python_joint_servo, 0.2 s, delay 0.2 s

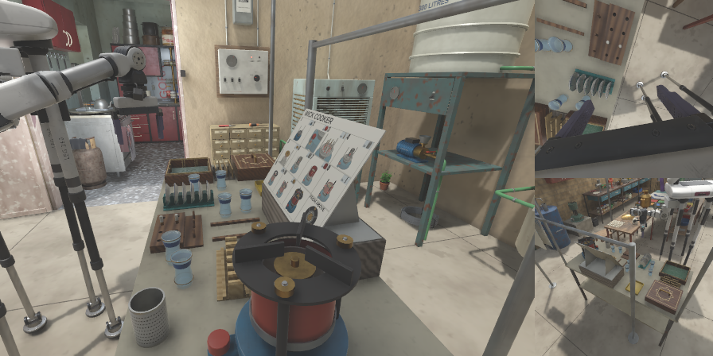R joints 7 93 -69 116 -78 108 -69, 512 316 292, 0 0 -100, 0 -100 0, 110. Torso joints 687. Base. Camera 1373 29 471, -67 65 -35, 69 72 2
arm.servo_j([0.131, 1.617, -1.196, 2.021, -1.357, 1.885, -1.208])
arm.gripper.move(0.110)
torso.move(0.687)
base.move(0.000, 0.000, 0.000)

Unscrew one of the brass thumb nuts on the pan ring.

base.move(0.105, -0.036, 0.186)
